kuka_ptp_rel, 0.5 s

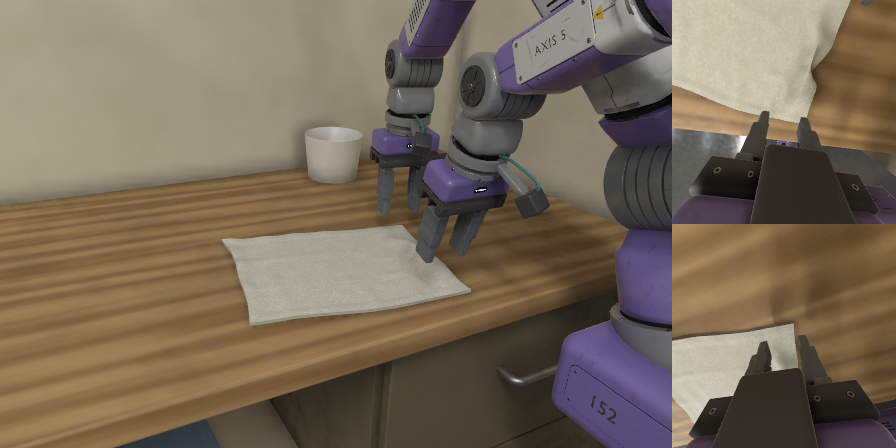R joints 6 23 -84 116 32 42 -6, 110 -560 52, -1 -5 -100, -98 17 0, 41. L joints -55 62 28 86 -37 44 6, 174 -365 75, -1 -29 -96, -100 4 0, 42. Torso joints 207. Camera 614 151 387, -44 -81 -40, -88 47 3

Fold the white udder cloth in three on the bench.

R: PTP_REL {A1 5.24, A2 1.11, A3 4.18, A4 -1.79, A5 1.50, A6 0.99, A7 -1.47}
L: PTP_REL {A1 0.88, A2 5.10, A3 4.51, A4 0.22, A5 -6.33, A6 -1.61, A7 -0.75}
